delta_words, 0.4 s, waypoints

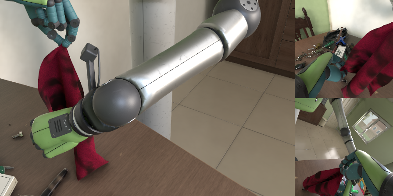R -161 262 558, 26 96 -7, 96 -25 9, 0, tips 16 44 122, 25 55 125, 6 53 123, -10 43 56, -22 42 51. L -190 438 498, -19 78 60, 94 -2 33, 0, tips 16 -44 122, 24 -55 125, 5 -52 124, -10 -43 56, -22 -42 51. Camera 577, -1 58 82, 100 1 0

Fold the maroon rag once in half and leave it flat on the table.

R right 0t501514494i497490496m500494497r500500500l500500500 L right 32 up 31 near 47 tipnear 10 ccw 5 tipright 5t502486493i498510497m500506497r500500500l501501501
